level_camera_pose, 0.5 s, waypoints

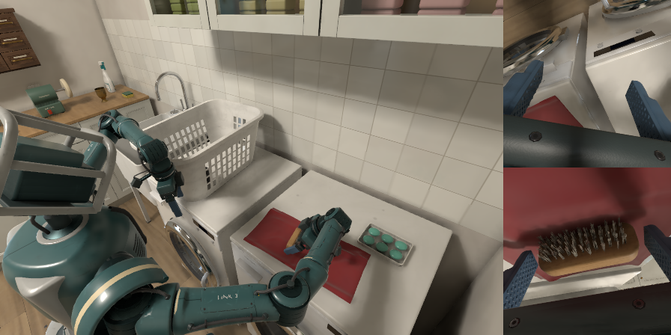R 102 740 578, -53 78 33, -54 -1 -84, 110. L -286 570 613, 10 100 2, -18 0 98, 86. Camera 1614, -4 58 81, 100 7 0
R526685395447578533446499416110 L429642403510600502482500598086

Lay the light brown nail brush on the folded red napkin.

R525683395471594517446499416110
